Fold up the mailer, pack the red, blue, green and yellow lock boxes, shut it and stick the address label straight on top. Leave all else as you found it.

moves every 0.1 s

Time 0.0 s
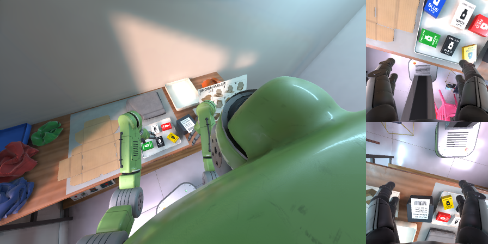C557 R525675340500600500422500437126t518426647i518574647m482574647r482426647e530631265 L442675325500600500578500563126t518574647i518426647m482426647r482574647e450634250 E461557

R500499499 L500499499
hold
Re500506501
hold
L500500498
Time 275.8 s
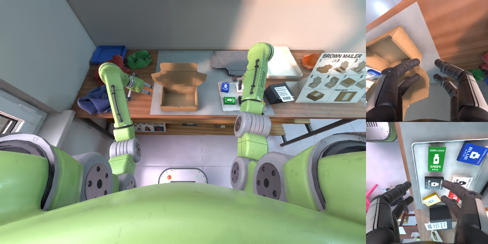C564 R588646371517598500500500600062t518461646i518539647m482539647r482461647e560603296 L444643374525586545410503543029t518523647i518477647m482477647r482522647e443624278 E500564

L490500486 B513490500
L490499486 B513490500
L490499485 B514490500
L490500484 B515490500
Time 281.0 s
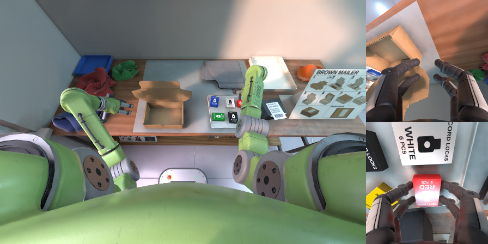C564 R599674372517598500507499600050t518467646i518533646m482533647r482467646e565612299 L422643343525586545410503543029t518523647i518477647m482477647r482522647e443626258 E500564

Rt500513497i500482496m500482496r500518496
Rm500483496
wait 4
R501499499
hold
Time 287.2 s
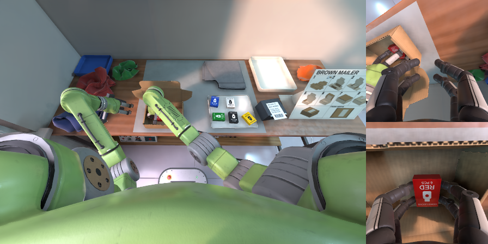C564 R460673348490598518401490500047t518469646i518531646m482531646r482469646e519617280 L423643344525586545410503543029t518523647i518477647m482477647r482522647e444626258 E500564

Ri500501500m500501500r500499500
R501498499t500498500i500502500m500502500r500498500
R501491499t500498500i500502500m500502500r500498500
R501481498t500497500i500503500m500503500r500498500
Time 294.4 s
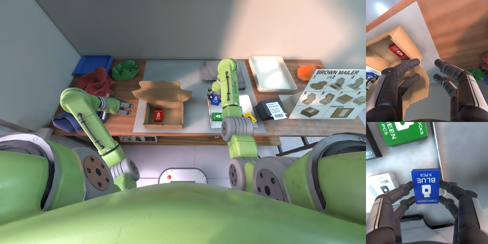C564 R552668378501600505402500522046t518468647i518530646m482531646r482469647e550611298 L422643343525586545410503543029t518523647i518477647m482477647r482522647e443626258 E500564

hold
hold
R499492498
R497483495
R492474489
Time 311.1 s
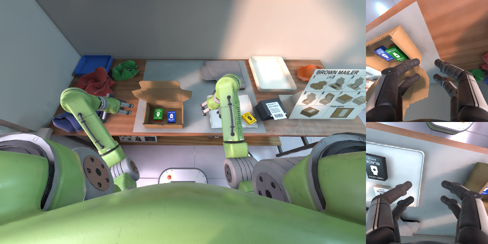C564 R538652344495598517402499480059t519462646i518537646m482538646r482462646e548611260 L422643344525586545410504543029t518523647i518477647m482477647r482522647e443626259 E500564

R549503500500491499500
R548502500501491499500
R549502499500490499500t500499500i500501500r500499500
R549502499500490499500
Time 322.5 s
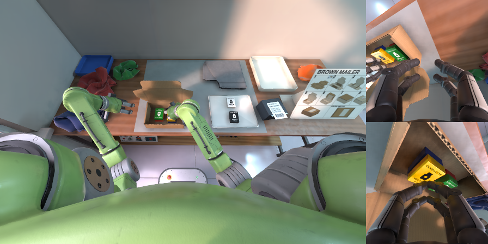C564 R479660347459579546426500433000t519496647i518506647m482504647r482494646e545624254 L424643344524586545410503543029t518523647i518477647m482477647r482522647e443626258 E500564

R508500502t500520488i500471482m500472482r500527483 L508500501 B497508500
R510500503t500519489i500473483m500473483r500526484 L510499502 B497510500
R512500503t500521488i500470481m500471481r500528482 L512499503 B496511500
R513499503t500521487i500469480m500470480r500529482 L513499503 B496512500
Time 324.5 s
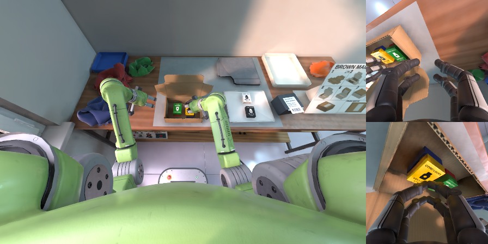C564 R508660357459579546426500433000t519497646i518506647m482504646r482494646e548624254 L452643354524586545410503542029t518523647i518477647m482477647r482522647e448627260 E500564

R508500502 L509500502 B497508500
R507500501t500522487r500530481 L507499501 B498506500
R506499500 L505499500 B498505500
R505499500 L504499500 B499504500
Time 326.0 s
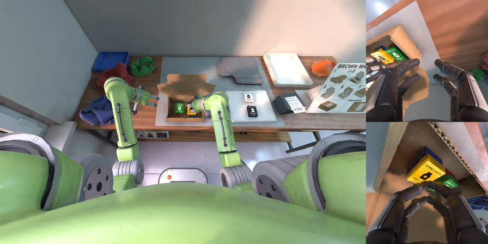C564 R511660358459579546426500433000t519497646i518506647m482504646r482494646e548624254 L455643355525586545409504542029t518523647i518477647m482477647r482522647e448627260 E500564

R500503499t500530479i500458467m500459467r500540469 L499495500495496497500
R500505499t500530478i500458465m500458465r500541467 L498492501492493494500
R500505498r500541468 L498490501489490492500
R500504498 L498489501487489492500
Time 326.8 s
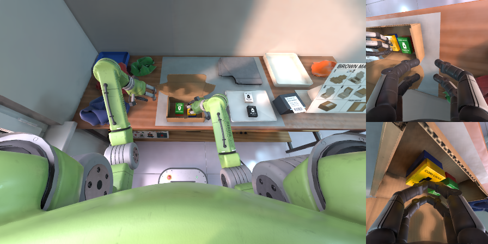C564 R511663357459579546426500433000t519497646i518506646m482503646r482494646e548625254 L454635356534591525406533510029t518523647i518477647m482477647r482522647e446615272 E500564

R500506499 L498489502487490492500
R500507499 L498489502487489492500
R500508499 L498490502488489492500
R500509499 L498490502488489491500
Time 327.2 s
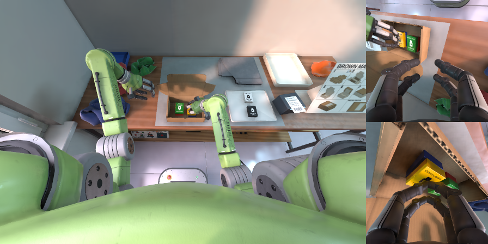C564 R510663358459578546426500433000t519497646i518506646m482503646r482494646e548625254 L453631357542590515411544489029t518523647i518477647m482477647r482522647e443605278 E500564

R500510499 L498489502488489491500e493482512
L498490502487489492500
L498491502487489492500e493487512
R501510498 L498491502488490491500
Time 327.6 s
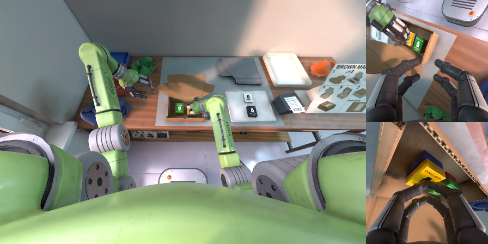C564 R510664358459578546426500433000t519497645i518506646m482503646r482494646e548626255 L453628358550586507419550469029t518523647i518477647m482477647r482522647e441599283 E500564

L498490503488490492500
L498489502488489492500
Re500503499 L499490502487489491500e493486509
L500491503487489491500
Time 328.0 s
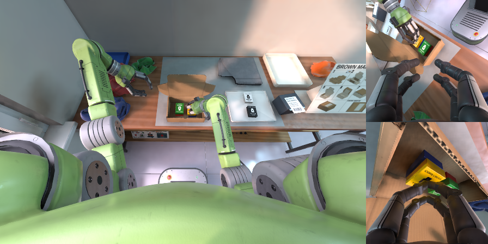C564 R511664358459578546425500433000t519497645i518506646m482503646r482494646e548626254 L452623358562579499434552445029t518523647i518477647m482477647r482522647e438592287 E500564

L502491505488489492500e494492510
L505491506488489492500
L507492508488489492500t500501500i500499500r500501500e495498511
L509492509488489492500
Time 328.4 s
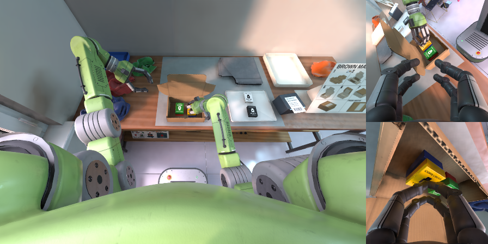C564 R511663358459578546425500433000t519497645i518506646m482503646r482494646e548625254 L455618361571570497450547427030t518523647i518477647m482477647r482523647e435588291 E500564

L509493509488490491500
L510491509488489491500
L510492509488489491500
L510492509488489492500
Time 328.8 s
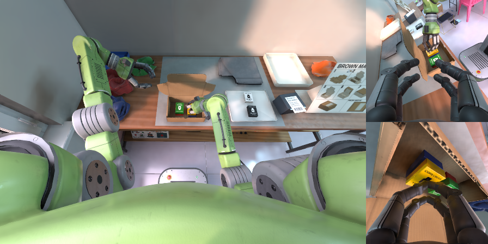C564 R511663358459578546426500433000t519497645i518506646m482503646r482494646e548626254 L459615365580560496468538413031t518524647i518476647m482477647r482523647e434586295 E500564

L510492509487489492500m500499500
L510492509487489491500
L510493509488489491500
L510492509488489492500
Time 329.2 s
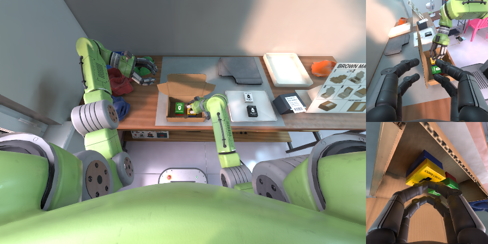C564 R511663358459578546426500433000t519497645i518506646m482503646r482494646e548626254 L463611369587549500486523404031t518524647i518476647m482476647r482523647e434585297 E500564

L511493508488489492500
L515497507491491493500
L520502505494493495500
L520505503497497497500
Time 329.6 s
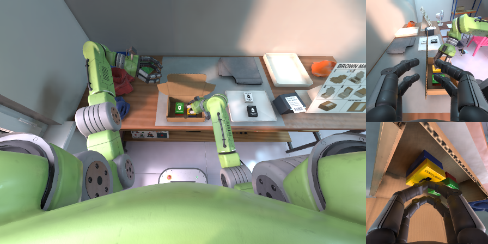C564 R511663358459578546426500433000t519497645i518506646m482503646r482494646e548626254 L470610372591542504499511401031t518524647i518476647m482476647r482523647e435587296 E500564

L517506501499499499500
L510504500
hold
hold
hold
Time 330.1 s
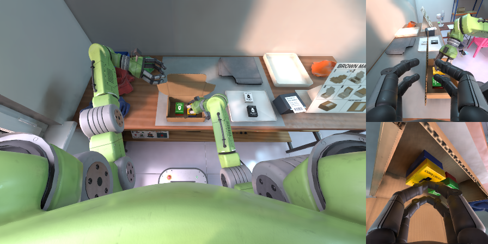C564 R511663358459578546426500433000t519497645i518506646m482503646r482494646e548626254 L473612372591541504499511401031t518524647i518476647m482476647r482523647e437589295 E500564

L512505501t500497499i500504499m500505499r500495499
R501509498 L523510501t500489496i500516495m500516495r500483494
R501508498 L525511501t500495500i500505500m500505500r500494500
L520508501t500497501i500503501m500503501r500497501
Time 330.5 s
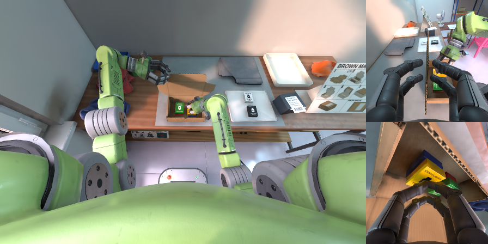C564 R511663358459578546426500433000t519497645i518506646m482503646r482494646e548626254 L480615373591541504499511401014t518516645i518486644m482486644r482513644e440591295 E500564

L514506500t500500502i500499502m500499502
R500507498 L508504499t500496499i500507498m500507498r500493498
L504502499t500486494i500521491m500521491r500479491
Lt500497499i500504499m500504499r500496498
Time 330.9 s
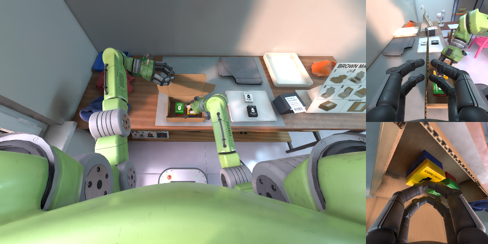C564 R510663358459579546426500433000t519497645i518506646m482503646r482494646e548625254 L484617373591541504499511401006t518512645i518491644m482491644r482509644e441593294 E500564

Lt500503502i500494503m500494503r500506503
Lt500502501i500499501m500500501r500498500
Lt500487494i500519490m500520490r500479490
Lt500473485i500537476m500537476r500462475
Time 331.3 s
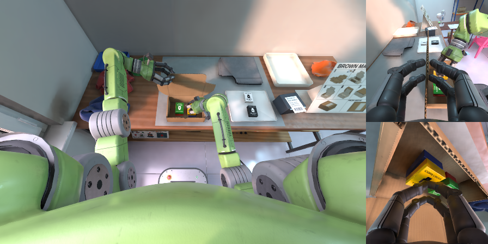C564 R510663358459579546426500433000t519497645i518506646m482503646r482494646e548625254 L484617373591541504499511401001t518510644i518493644m482492645r482507645e441593294 E500564

Lt500473484i500537473m500538472r500462472
Lt500476485i500534475m500536473
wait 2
L500499499503500500500
L500499498506500500500
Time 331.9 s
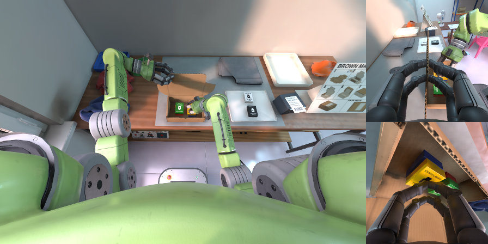C564 R510663358459579546426500433000t519497645i518506646m482503646r482494646e548625254 L484617372591541505499513401000t518507643i518495643m482494644r482506644e441593294 E500564

L499500496510500500500
L500500495513500500500
L500501494515500500500
L500501494517500500500
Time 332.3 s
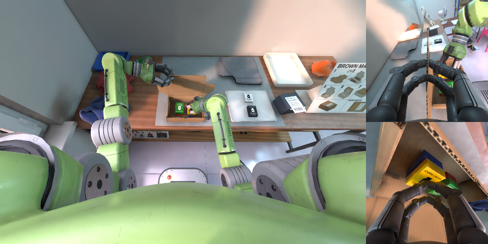C564 R510663358459578546426500433000t519497645i518506646m482503646r482494646e548625254 L484617371591540512500529404000t518507643i518495643m482494644r482506644e442597288 E500564

L500502494517500500500
L500502495517500500500
L500502495518500500500
L500503495518500500500
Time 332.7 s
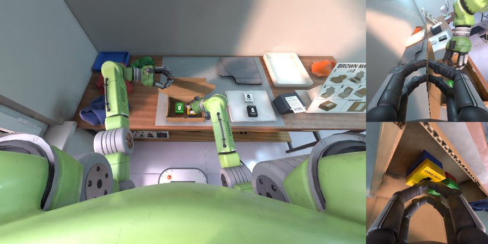C564 R510663358459578546426500433000t519497645i518506646m482503646r482494646e548626254 L484618369591536522500551414000t518506643i518494643m482495643r482507644e443602280 E500564

L500503495518501500500t500478486i500535474m500534475
L500504495517501500500
L500504496517500500500
L500504496518500500500
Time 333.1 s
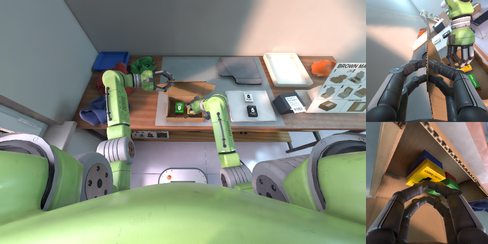C564 R510663358459578546426500433000t519497646i518506646m482503646r482494646e548626254 L484619367591530529500570429000t518506643i518494643m482495643r482507644e444607274 E500564

L500505496518500500500
L500505497517500500500
L500503498511500500500r500462471
hold
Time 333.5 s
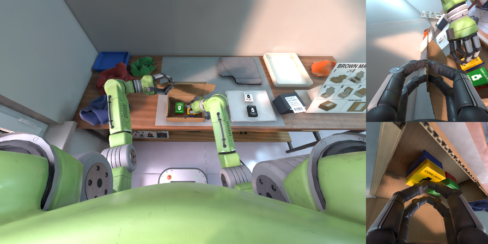C564 R510663358459578546426500433000t519497646i518506646m482503646r482494646e548626255 L484621366591523535500584445000t518506643i518494643m482495643r482507644e445611269 E500564

hold
L500502499507500501500
L500504498513500501500
L500505498516500500500
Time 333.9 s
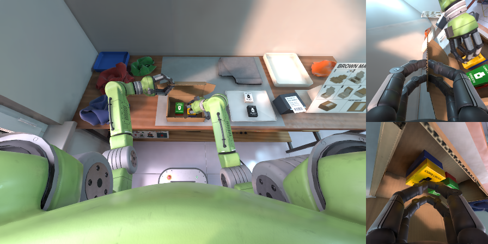C564 R510663358459578546426500433000t519497646i518506646m482503646r482494646e548626254 L484622366591520537500588453000t518506643i518494643m482495644r482507644e445613268 E500564

L500505498517500500500
L500506498518500500500
L500506499519500500500t500479487r500461470
L500507499520500500500
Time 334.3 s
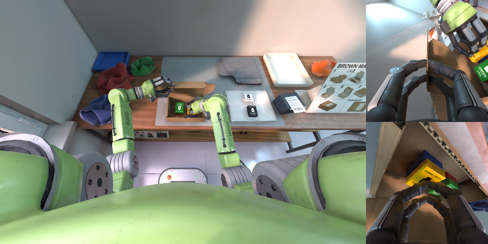C564 R510663358459578546426500433000t519497646i518506646m482503646r482494646e548626255 L484624365591510541500597476000t518506643i518494643m482495643r482507644e446617265 E500564

L500507499520500500500
L500507500520500500500
L500506501520500500500
L500506501520500500500
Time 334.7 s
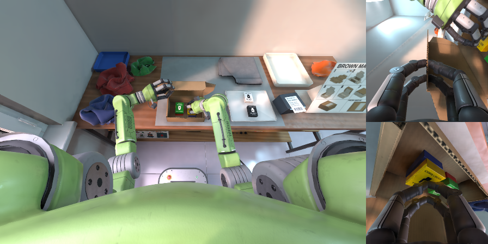C564 R510663358459578546426500433000t519497646i518506646m482503646r482494646e548626255 L484626365591500542500600500000t518507643i518494643m482495643r482507644e446622265 E500564

L500506500520499500500
L500506501519499500500
L500505501518500501500
L500504502515500501500
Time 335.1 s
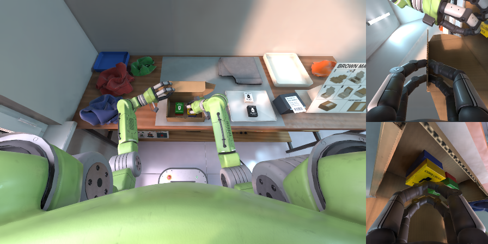C564 R510663358459578546426500433000t519497646i518506646m482503646r482494646e548626254 L484629365591487540500595530000t518506643i518494643m482495643r482507644e446625266 E500564

L500504502513500500500
L500502501508500500500
hold
hold
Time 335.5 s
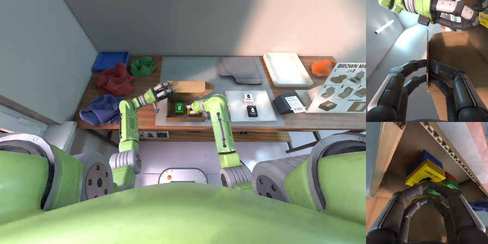C564 R510663358459578546426500433000t519497645i518506646m482503646r482494646e548626254 L484630365591483538500591541000t518507643i518494643m482495643r482507644e445626268 E500564

L500498499497499500500t500484491i500528482m500526483r500469480
L500496498493499500500t500494497i500511495m500510495r500488495
L497495496488500500500t500501500i500500501m500499500r500500501
L493495495486500501500i500501500m500499500r500499500
